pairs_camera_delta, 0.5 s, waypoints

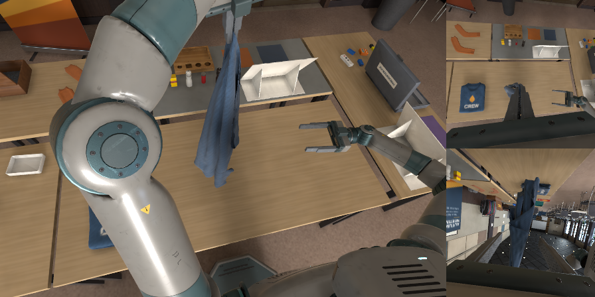R 340 -45 982, -100 4 -5, 6 87 -50, 100. L 18 -271 568, -2 14 99, 94 -33 6, 3. Base. Camera 1253, 7 -50 -86

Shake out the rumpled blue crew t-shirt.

R: position x=-32 y=+19 z=+8 rotation rx=+0.0 ry=+0.4 rz=+0.8 | L: position x=-31 y=+5 z=+2 rotation rx=+4.3 ry=-2.4 rz=+16.8 grip=+1 | base forward=+0 left=+0 turn_left=+0.0
